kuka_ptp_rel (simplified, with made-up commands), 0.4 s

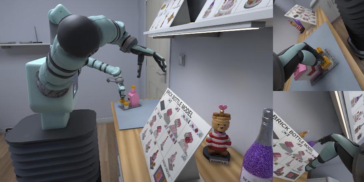R joints 122 87 -80 135 -148 124 -142, 413 -264 383, 16 -27 -95, 93 -27 23, 81, tips 13 -10 103, 18 89 104, 3 89 105. L joints 13 94 -27 114 134 -55 -47, 364 347 81, 0 0 -100, -33 94 0, 0, tips 13 -35 105, 18 -44 106, 3 -43 105. Torso joints 270. Base. Camera 228 -883 504, 19 94 -29, 98 -20 -2

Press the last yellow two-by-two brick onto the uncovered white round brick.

L: PTP_REL {A1 -0.13, A2 -0.32, A3 -0.14, A4 -0.14, A5 -0.32, A6 0.12, A7 -0.19}
L: GRIP(0.1)
L: SET_thumb({thumb_x 5.3, thumb_y -35.0, thumb_z -23.9})
L: SET_index({index_x -2.6, index_y 25.0, index_z -17.0})
L: SET_middle({middle_x 0.9, middle_y 14.1, middle_z -8.0})
